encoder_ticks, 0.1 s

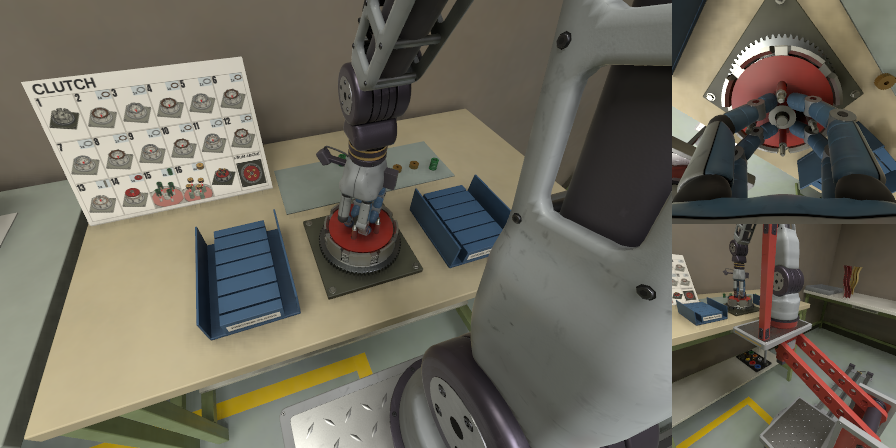R joints 1 11 138 0 32 45, 632 -6 946, 0 0 -100, 70 -71 0, 10, tips 19 -14 146, 18 12 146, -18 14 145, -18 -15 146. Torso joints 406. Base. Head -19 49. Camera 287 165 1374, 62 -21 -76, -32 -95 0
2058,2168,3613,2043,2413,2561,10,19,-14,146,18,12,146,-18,14,145,-18,-15,146,406,0,0,2048,1832,2607

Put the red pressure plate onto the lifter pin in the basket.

2058,2168,3613,2044,2413,2561,27,19,-21,147,18,21,147,-18,21,147,-18,-21,147,406,0,0,2048,1832,2607
